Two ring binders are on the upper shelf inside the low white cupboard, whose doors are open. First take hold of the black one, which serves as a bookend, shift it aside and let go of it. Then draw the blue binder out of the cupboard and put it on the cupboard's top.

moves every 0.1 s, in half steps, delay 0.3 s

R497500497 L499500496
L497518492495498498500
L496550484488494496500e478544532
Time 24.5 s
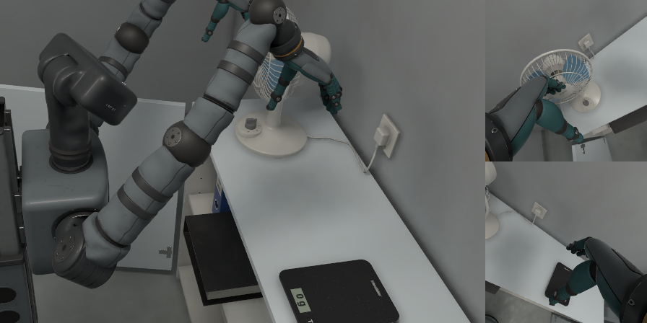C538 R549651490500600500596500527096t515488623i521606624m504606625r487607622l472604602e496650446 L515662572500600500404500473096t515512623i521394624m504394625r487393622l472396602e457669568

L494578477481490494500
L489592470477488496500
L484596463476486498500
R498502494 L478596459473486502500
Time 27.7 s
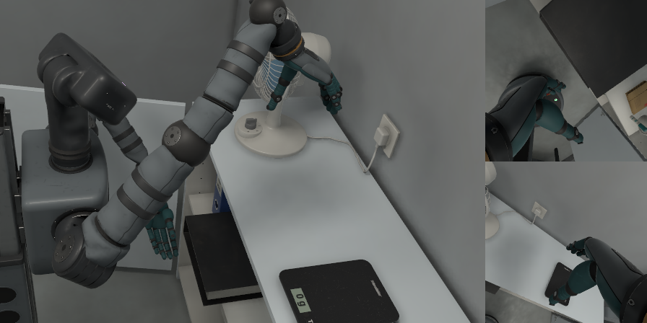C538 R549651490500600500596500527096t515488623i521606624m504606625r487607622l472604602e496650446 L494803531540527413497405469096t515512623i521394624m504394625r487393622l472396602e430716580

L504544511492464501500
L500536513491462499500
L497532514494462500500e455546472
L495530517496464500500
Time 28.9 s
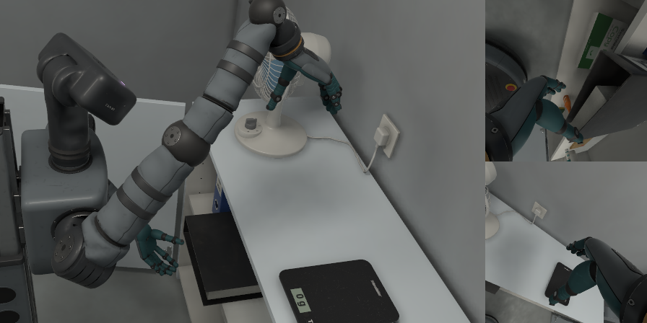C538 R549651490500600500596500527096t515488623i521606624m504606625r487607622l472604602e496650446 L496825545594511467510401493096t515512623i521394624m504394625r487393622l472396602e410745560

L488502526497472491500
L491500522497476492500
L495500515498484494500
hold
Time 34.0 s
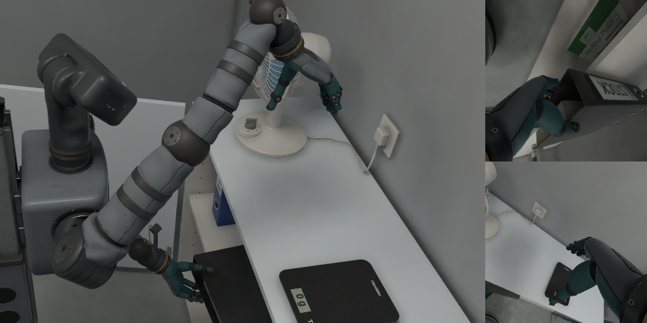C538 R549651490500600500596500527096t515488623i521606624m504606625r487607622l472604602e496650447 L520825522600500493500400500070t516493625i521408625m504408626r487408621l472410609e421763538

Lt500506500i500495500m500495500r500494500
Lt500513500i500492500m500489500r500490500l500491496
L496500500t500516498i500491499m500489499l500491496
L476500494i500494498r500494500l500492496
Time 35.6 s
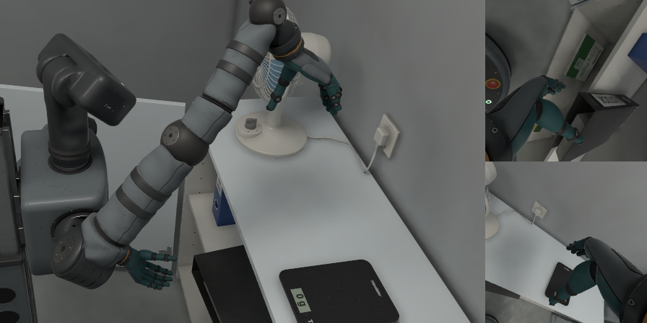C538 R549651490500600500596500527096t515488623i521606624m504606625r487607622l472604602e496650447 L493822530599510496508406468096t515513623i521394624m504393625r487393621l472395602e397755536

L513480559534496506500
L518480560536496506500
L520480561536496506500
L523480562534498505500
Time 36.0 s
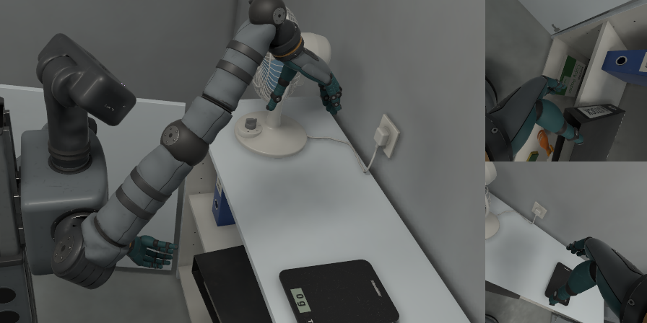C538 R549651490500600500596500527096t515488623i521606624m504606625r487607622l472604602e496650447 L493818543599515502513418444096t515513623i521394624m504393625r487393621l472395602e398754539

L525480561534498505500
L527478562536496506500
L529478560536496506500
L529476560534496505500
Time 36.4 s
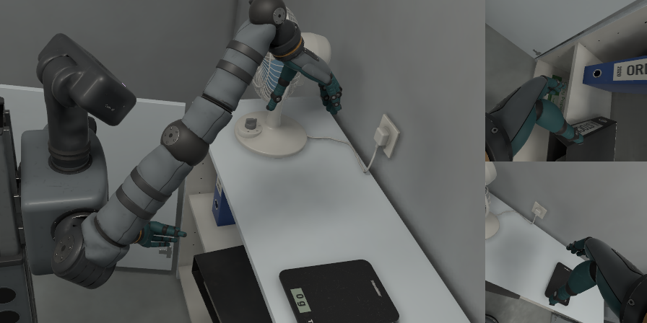C538 R549651490500600500596500527096t515488623i521606624m504606625r487607622l472604602e496650447 L496814555598517508518434427096t515513623i521394624m504393625r487393621l472395602e402755541

L529476562534496505500
L531476561536496506500
L530476557534496506500
L527476554532496505500
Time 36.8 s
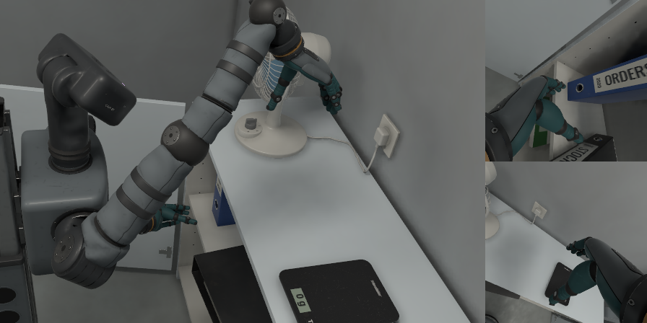C538 R549651490500600500596500527096t515488623i521606624m504606625r487607622l472604602e496650447 L503809571597518516522459411096t515513623i521394624m504393625r487393621l472395602e409757543

L524478549529496504500e538500516
L522480541525498504500
L517482534520498503500
L507488519511498502500
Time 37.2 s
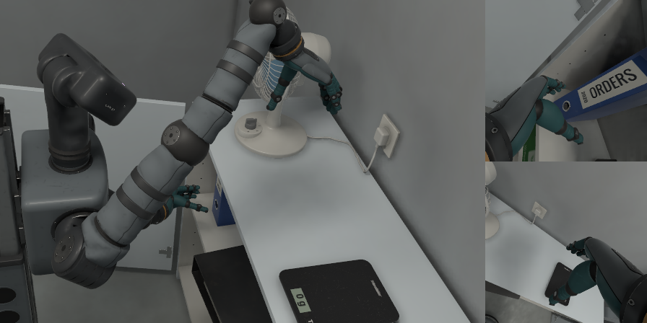C538 R549651490500600500596500527096t515488623i521606624m504606625r487607622l472604602e496650447 L509805583596518522525482405096t515513623i521394624m504393625r487393621l472395602e417759545

L501496504
hold
hold
R492512514500492500500 L525498504t500497501i500506501m500504500r500503500l500502501
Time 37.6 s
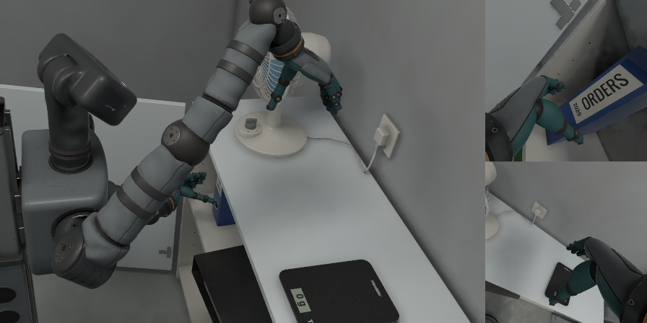C538 R549651490500600500596500527096t515488623i521606624m504606625r487607622l472604602e496650447 L514801592595516527527500404096t515513623i521394624m504393625r487393621l472395602e422759548

R487524533499486498500 L550498509t500495501i500509501m500506500r500505500l500504502
R484532544499482498500e519506482 L555498511i500508501m500506500r500505500l500503502
R479536548499478498500e514506486 L547500510t500496500i500506500m500506500r500505500
R474540550499476498500 L537498508t500494500i500506500m500506500r500505500
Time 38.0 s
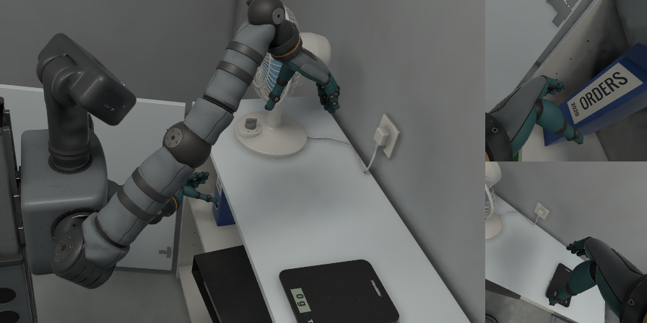C538 R548653492500600499595500531096t515488623i521606624m504606625r487607622l472604602e497650446 L518801593595516527527500404096t515511623i521398625m504395625r487395622l472396603e424759548

R474542550499476498500 L528498507t500493500m500506500r500505500l500503501
R473544548501476497500 L516498503t500493500i500505500m500506500r500505500l500503502
R471546547501478497500 Lt500493500i500500501m500506500r500505500
R469548543501478497500 Lt500493500i500499500m500506500r500505500l500499500
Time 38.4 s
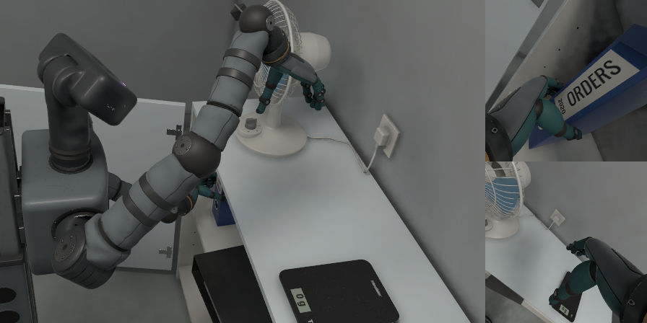C538 R544661504502600498589499546096t515488623i521606624m504606625r487607622l472604602e501652443 L528801596595516527527500404085t515504624i521407625m504403625r487401621l472399604e435760546

R469548543500476496500 Lt500493500i500499500m500501500r500505500l500501500
R468548542503476497500 Lt500492500i500502500m500502500r500506500l500503502
R466550540503476497500 Lt501476499i500511501m500507500r500503500l500509504
R465550537501478497500 Lt502462495i500520501m500512500r500506500l500507503
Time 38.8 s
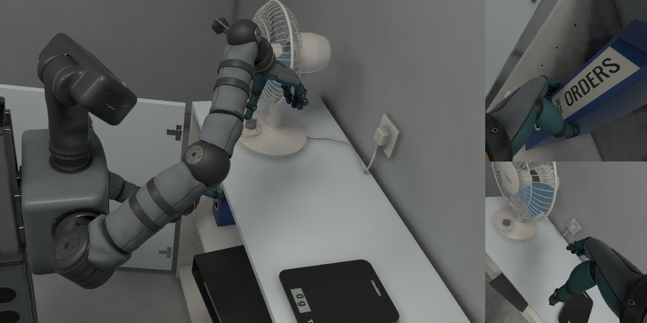C538 R538672515505600499579497561096t515488623i521606624m504606625r487607622l472604602e505656442 L529801596595516527527500404075t515497624i521407626m504408625r487407621l472401605e437760546

R465552537501478497500 L495498498t503456492i499522500m500514499r500507500l500503501
R464554535503476497500 L478496493t503456491i499522499m500515499
R464554530503476497500 L459494487500500500500l500503501
R462552529503478497500 L439494478r501507500
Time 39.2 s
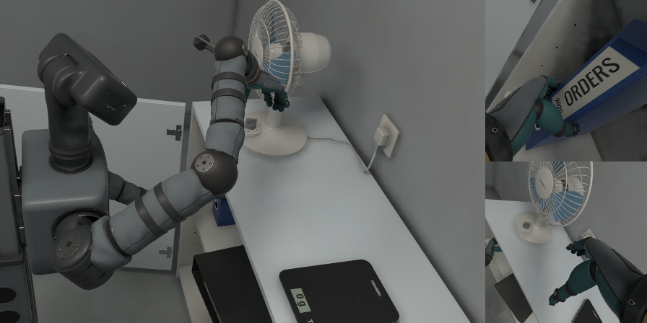C538 R532682523507600501569495572096t515488623i521606624m504606625r487607622l472604602e509661443 L529801596595516527527500404072t515495624i521408626m504408625r487408621l472406608e437760546

R462554531503478497500 L429492469
R462554529501476497500 L427492459499502498500e431488504
R463556527501476497500 L430492449499504498500
R462556525503476497500 L430494443499504498500
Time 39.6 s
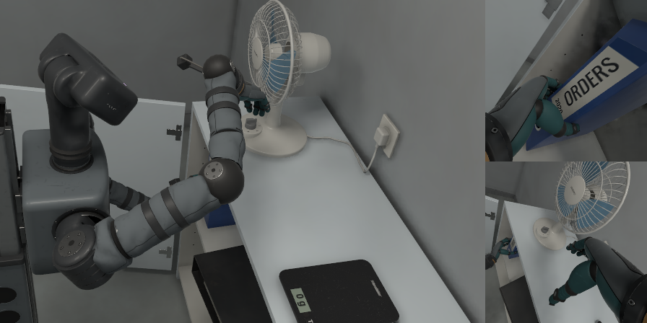C538 R524694531509600504555492583096t515488623i521606624m504606625r487607622l472604602e512667444 L521801593595517527527500404071t515495624i520409626m504409625r487409621l472407608e429760546

R462556523503476497500 L431494440499504498500
R461556521503476497500 L431494440499506498500
R461558521503476497500 L431494440
R461558521504476499500 L431494440500504500500e455478493
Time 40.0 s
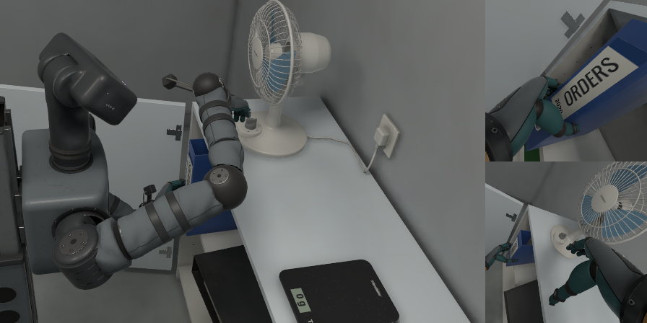C538 R515708539511599507536490593096t515488623i521606624m504606625r487607622l472604602e515673447 L503801581595517525526500403071t515495624i520409626m504409625r487409621l471407608e413758546

R461558521504476499500e507544519 L431494440500506500500
R462558518503476497500e506546517 L431498440
R461558516503474497500 L430502438497504499500
R462556514504476499500 L431500440497504499500
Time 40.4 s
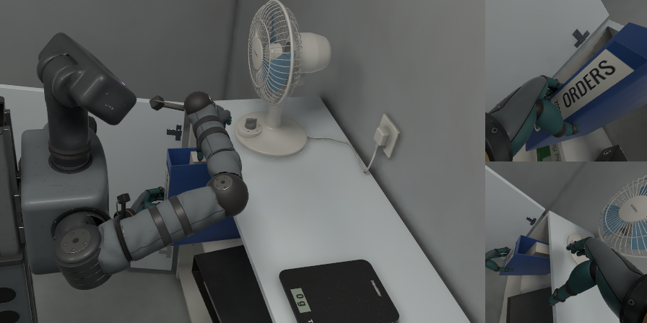C538 R507721544511599511518487597096t515488623i521606624m504606625r487607622l472604602e517680450 L488800568596517522523501403071t515495624i520409626m504409625r488409621l472407608e401753543

R464552513504478499500 L432498444500506500500
R467546510504480499500 L441498449
R473542508504482499500 L449498455499504498500
R475536507504484499500 L459496464
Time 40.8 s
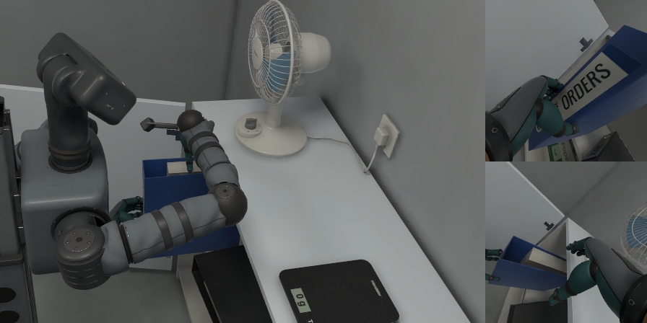C538 R499734548510598515500485599096t515488623i521606624m504606625r487607622l472604602e517689453 L473800555596518519520500402071t514495624i520409626m504409625r488408621l472409608e392749540

R479530506502486499500 L465496470
R488516502 L481498484
R496506500500498500500 L493498494499502498500
hold
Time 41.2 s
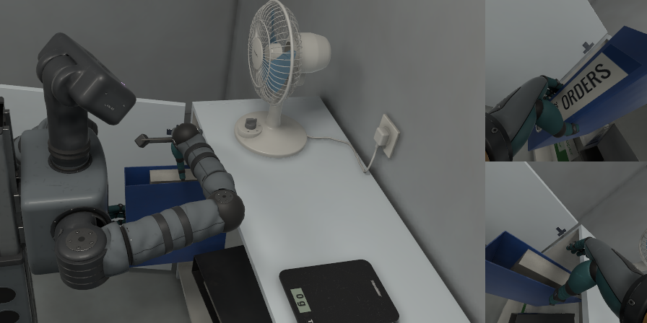C538 R493743551509598519486483598096t515488623i521606624m504606625r487607622l472604602e517696456 L462800546597518518518500402071t514495624i520409626m504409625r488408621l472409608e387745536

R499498496
L499498498498502501500
hold
L499498498499502498500i501522499r499508501
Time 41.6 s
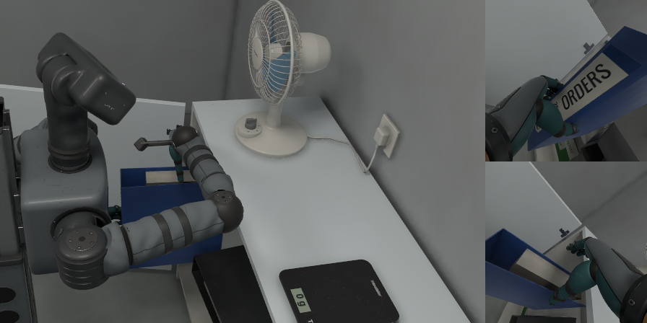C538 R492744551509598519484483597096t515488623i521606624m504606625r487607622l472604602e517697457 L461800545597517517517500402071t514495624i520409626m504409625r488408621l472409608e386745535

R500496496
hold
R499498496
Lr500507500l501500500
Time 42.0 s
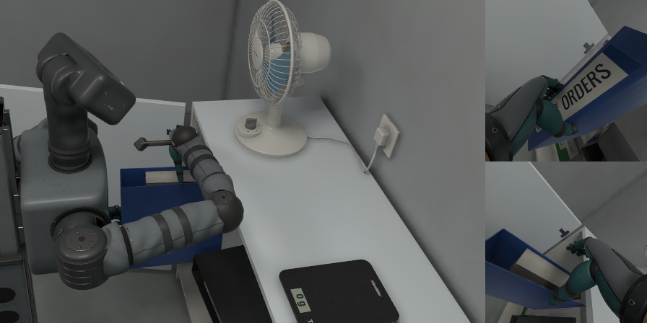C538 R492744551509598519484483597096t515488623i521606624m504606625r487607622l472604602e517697457 L461800545597517517517500401071t514495624i520409626m504408625r487408621l472409608e386745535

hold
R495518498501500497500t500504501i500495501m500495500r500495500l500497502
R491552499503500490500 Ll499499500
R491572499503500490500i500495501m500495500r500495500l500497502e495564508
R493570498502500493500t500506500i500494500m500495500r500495500l500496502e492586503
R497558497t500506500m500495500r500495500e491574499
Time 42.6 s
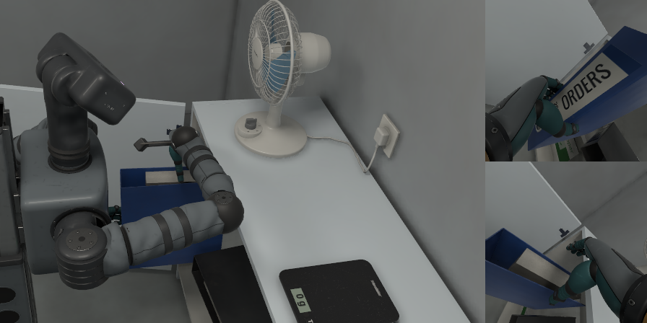C538 R492745551510598519484483597096t515489623i521605625m504605625r487606622l472604602e517698456 L461800545597517517517500401071t514494624i520409626m504408625r487408622l473408608e386745535

R497546497t500506500i500496500m500495500r500495500l500497502
R499532498t500506500i500495500m500495500r500495500 L499496498
R499514498t500506500i500495500m500495500r500495500l500498501
Rt500506500i500499500m500495500r500495500l501495502 Lt506456490
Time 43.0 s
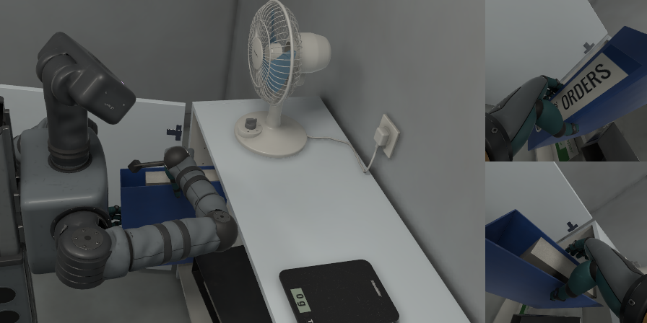C538 R491760551515597520483483597086t515496624i521596625m504598625r488598622l472599605e516712457 L461800545597517517517500401071t514494624i520409626m504408625r487408622l472407608e386745535

Rt500506500i500502500m500495500r500495500l500495502
Rt500501500m500495500r500495500l501500500
Rm500495500r500495500l500501499
Rm500495500r500495500
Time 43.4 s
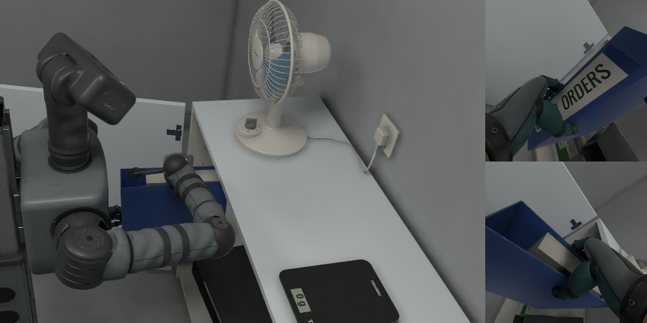C538 R491764551515597520483482597075t515502624i521592625m504592625r488592622l472596607e515715457 L461800545597517517517500401071t514494624i520409626m504408625r487408622l472407608e386745535

Rt500502500m499500500r499500500l500501500
Rt500518500i500492501m500497500r500498500l500492503
Rt501535497i500483501m500493499r500496500
Rt503545492i499477500m501488498r501494500
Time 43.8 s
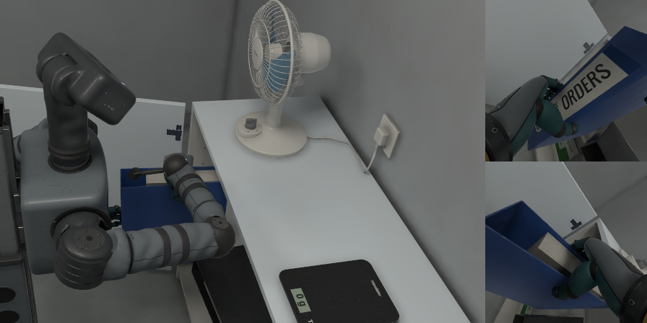C538 R491764551515597520483483597074t515502624i521594625m504588625r488588622l473595607e515715457 L461800545597517516517500401071t514494624i520409626m504408625r487408622l472407608e386745535

Ri499482499r501493500
R497498499t503547490m500488498 L497498499500500500500t505466495i500517500m501511499r500505501
R486492497l500496501 L488494496t502488500i500506501m500504500r500502500
R473484495 L474490493t500501500i500499500m500499500r500499500
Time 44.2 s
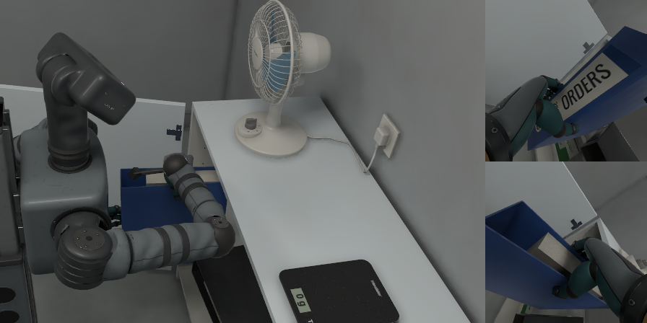C538 R491764551515597520483483597068t515504624i521587626m504586625r487587622l472592608e515715457 L461800545597517516517500401071t514494624i520409626m504408625r487408622l472407608e386745535

R452480492t503546490r500494500 L453488490t500501500i500499500m500499500r500499500l500499499
R436480489 L440490488t500501500i500498500m500498500r500498500l500498499e483476506
R427476489e483528517 L433492486500500504500t501501500i500498500m500498500r500498500l500497499e481472507
R428476490e477534519 L431494485499500509500t501505500i500494500m500494500r500495500l500494497e480470503
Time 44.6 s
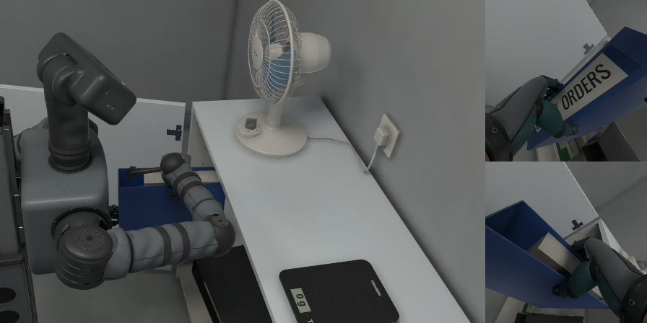C538 R489764550515597519483484597067t515504625i520586626m504586625r488587622l472591608e515715458 L459799545597518516516500401073t513495624i520408626m504408625r487407622l472407608e384743535

R446478492 L426496485497500514500t502512500i501490499m500490500r500490500l500489495e482466509
R466478495 L426498485496500518500t501514499i501489498m500489500r501492500l500489494e489468521
R486476497 L436496488496500523500t501511499i501492498r501493500l500493496e496472529
R495476498t499546490i500485500r500494500l501497501 L450496491498498522500i500497499r501496500l499496498e500476530
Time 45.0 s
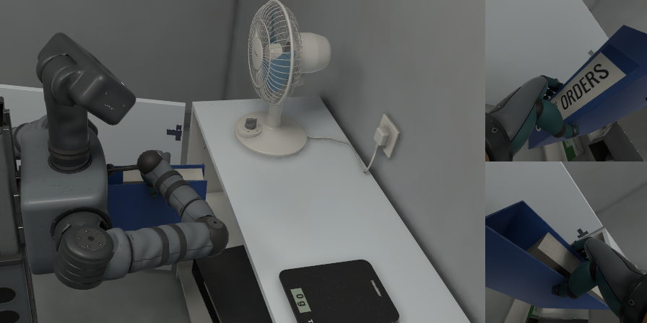C538 R476762548515597519483484597067t516504625i520586626m504586625r487587622l472591608e512719461 L446797543597520516517500401078t513498624i520405626m504405625r487405622l472406608e380737536

R497482499 L463498492498498518500t500501500i500501500r500497500e502482523
L475498495499500513500i500502501l499497498e502488516
Rt497545490l500498501 L486498497498500507500e502492512
R499492496
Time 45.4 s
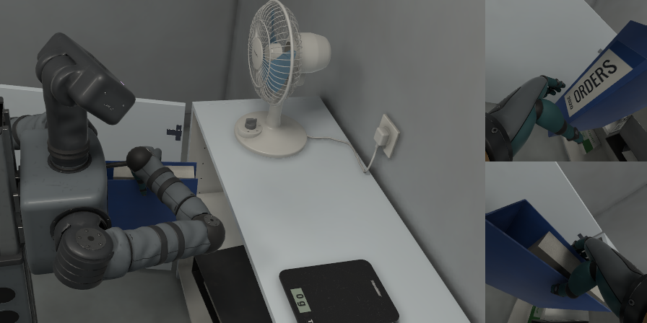C538 R470759547515597520483483597066t519505625i520587625m504586625r487586622l472590609e511719462 L431797540593535515517500401096t515512623i521392623m504394626r488395622l473399604e378731542

hold
Rt497545490m501488499r501494499l501499500
hold
hold
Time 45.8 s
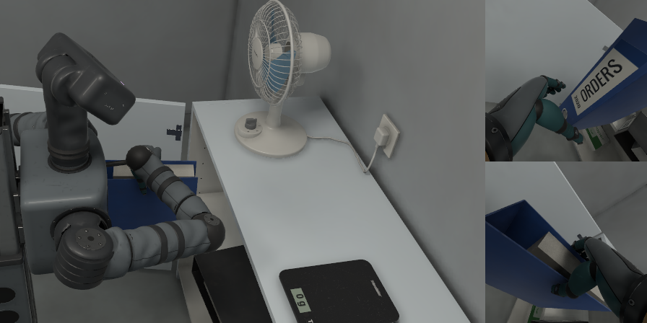C538 R470758548515597520483483597067t517505625i520587626m503586625r487586622l472591609e511719463 L426797539589542515517500401096t515512623i521394624m504393625r488393622l472399604e379729544

R497494499 L499500498
L499502498
Rt496546490i500485499l501499500
hold
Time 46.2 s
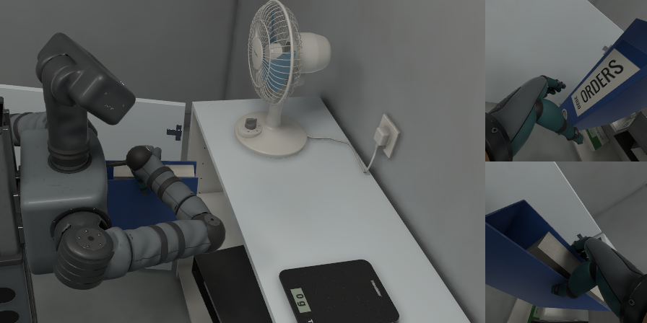C538 R470758547515597520483483597066t517505625i520586626m504586626r487586622l472591608e511719462 L426797539589542515517500401096t515512623i521394624m504393625r488393622l472399604e379729544

hold
R503478490498490501500
R507462485496480501500
R511440483495474504500e523434487
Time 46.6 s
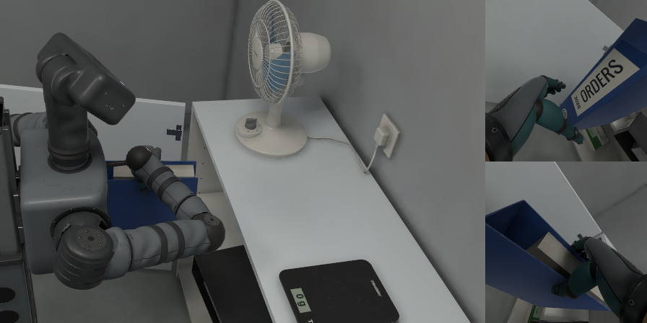C538 R470758548515597520483483597066t517504625i521586626m504586626r488586622l473591608e510719463 L426797539589542515517500401096t515512623i521394624m504393625r488393622l472399604e379729544

R512420485495472504500e523402487
R509400497499480503500t495545490e512384493 Le501500502
R505392509499492503500e494378500
R501388519499504503500e474376510
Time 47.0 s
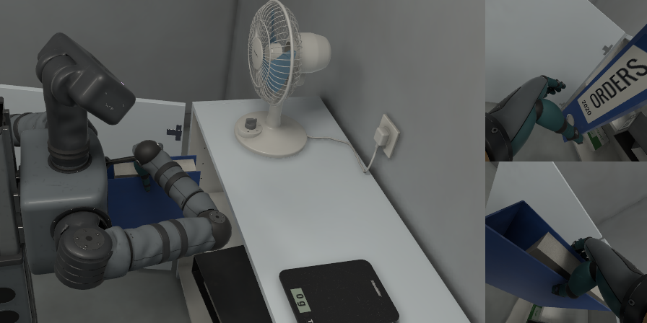C538 R471752545511598519471485595066t516505625i521586626m504586626r488586622l473591608e514712460 L426797539589542515517500401096t515512623i521394624m504393625r488393622l472399604e379729544

R494390524501514502500e459382511
R491388521501524502500e445382508
R489390510501532502500e432382500
R492388495502536499500e431392485
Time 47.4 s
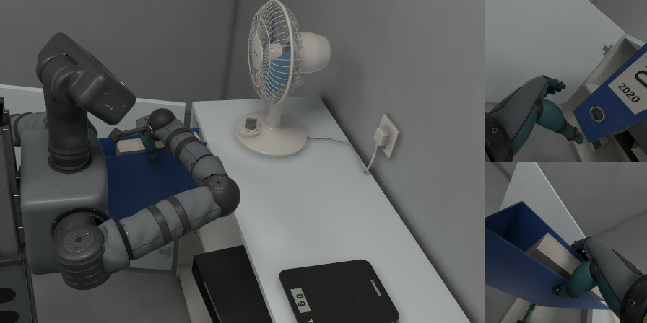C538 R473731547509598518464487592066t515505625i521586626m504586626r488586621l473592608e513686460 L426797539589542515517500401096t515512623i521394624m504393625r488393622l472399604e379729544

R496390482502534499500t498545490l499499500e430406473
R501388474502530499500e434418465
R509388471502526499500e445438467
R514390469500522500500e452452469
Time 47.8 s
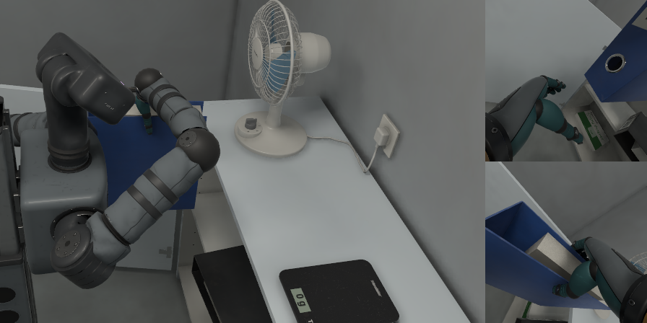C538 R470709550512598515484486598066t515505625i521586626m504586626r488586621l473592608e500661459 L426797539589542515517500401096t515512623i521394624m504393625r488393622l472399604e379729544

R520392469500520500500e461466476
R527396469500518500500e475480484
R535400468500516500500e485488488
R546406464500514500500e488490490
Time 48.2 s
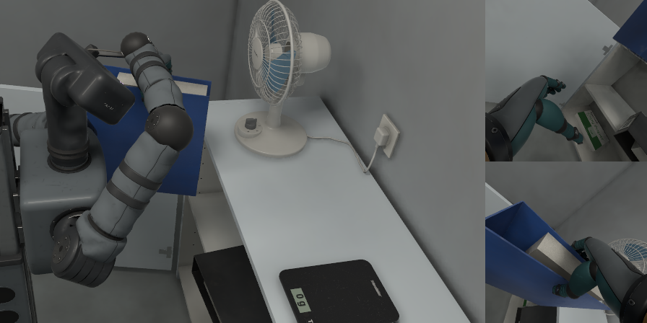C538 R472686544515598513505486599066t515505625i521586626m504586626r488586621l472592608e488647451 L426797539589542515517500401096t515512623i521394624m504393625r488393622l472399604e379729544

R556412460501516497500
R564424455501518497500
R569434451500522500500
R576446446500526500500
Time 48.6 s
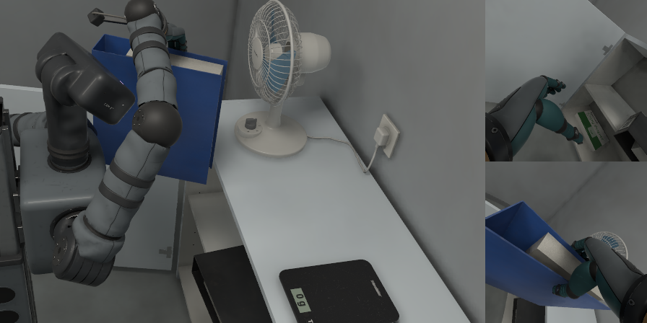C538 R478668539516598511516487598066t515505625i521586626m504586626r488586621l472592608e484643447 L426797539589542515517500401096t515512623i521394624m504393625r488393622l472399604e379729544

R580454447500530500500
R583466448499534498500
R581476453499536498500
R579486460500538500500
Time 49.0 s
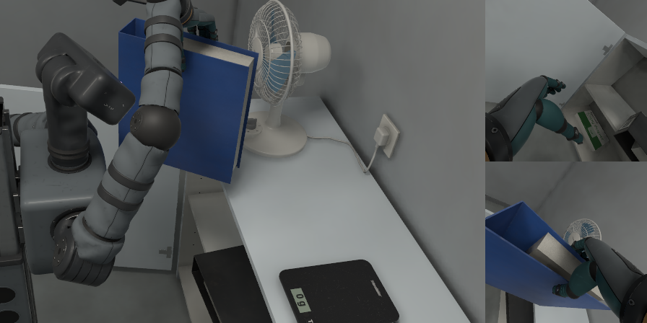C538 R496652528518598508532486594066t515505625i521586626m504586626r488586621l472592608e484642443 L426797539589542515517500401096t515512623i521394624m504393625r488393622l472399604e379729544

R577496465502538499500
R574506470502536499500r501493500l500501500e519512506
R575512472500536500500e521518511
R573520477500536500500e514518516
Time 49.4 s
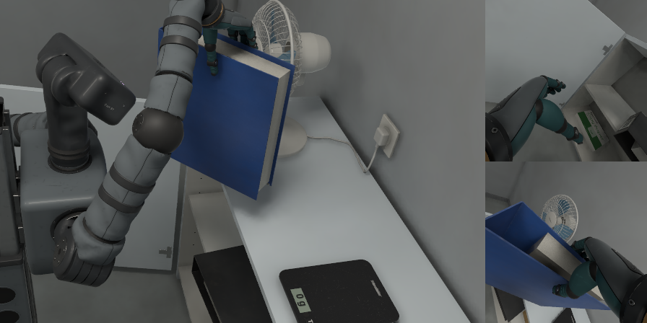C538 R514648518520598502556487582066t515505625i521586626m504586626r488586621l472592608e485642442 L426797539589542515517500401096t515512623i521394624m504393625r488393622l472399604e379729544

R568526481499536498500e515520518
R560528484499534498500e520524518
R554528484500532500500t501545490i500485499r500493500l499501500e518522519
R548526486500528500500e513518517
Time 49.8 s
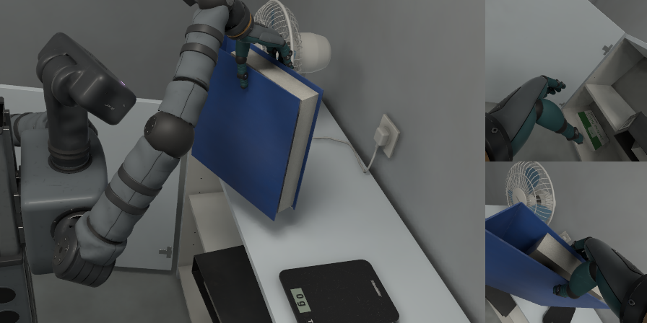C538 R530651512519598498575487565066t514505625i521586626m504586626r488587622l473593608e490645444 L426797539589542515517500401096t515512623i521394624m504393625r488393622l472399604e379729544

R540524487499524498500e512520515
R533522490499520498500l499502499e512522515
R526516490500516500500l500499500e507520514
R512506493e502512510
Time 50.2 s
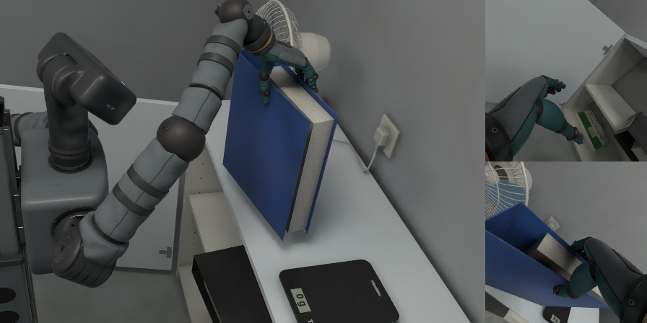C538 R545659509518598492590487542066t514505625i521586626m504587626r488587622l472594607e494649447 L426797539589542515517500401096t515512623i521394624m504393625r488393622l472399604e379729543

R500498496t502544490l501491503e497506503
Re494500502
R496490495502502499500
Rt501545490m501487497l500497501
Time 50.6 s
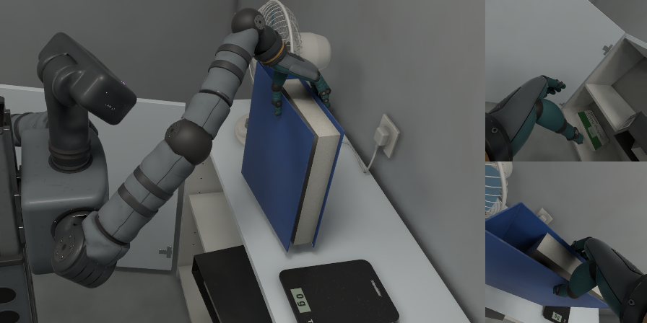C538 R551664508517598490594487532066t514505625i521586626m504587626r488587622l472594607e497652450 L426797539589542515517500401096t515512623i521394624m504393625r488393622l472399604e379729544

hold
hold
hold
R494494496
